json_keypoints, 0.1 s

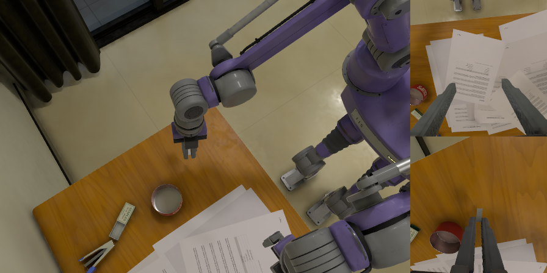R 510 -265 829, 13 14 -98, -91 42 -6, 8. L 506 75 990, 0 0 -100, 0 100 0, 80. Camera 642 -1 1746, -20 -29 -94, -83 56 0
{"right": {"points": [493.7, -281.9, 947.1, 522.4, -270.7, 830.3, 496.6, -258.8, 828.6]}, "left": {"points": [506.4, 75.4, 1109.7, 506.5, 125.4, 989.7, 506.4, 25.4, 989.7]}}

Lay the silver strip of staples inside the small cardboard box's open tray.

{"right": {"points": [543.7, -277.0, 943.4, 579.6, -260.2, 829.4, 557.9, -246.6, 827.5]}, "left": {"points": [506.5, 75.3, 1109.7, 506.5, 125.3, 989.7, 506.5, 25.3, 989.7]}}
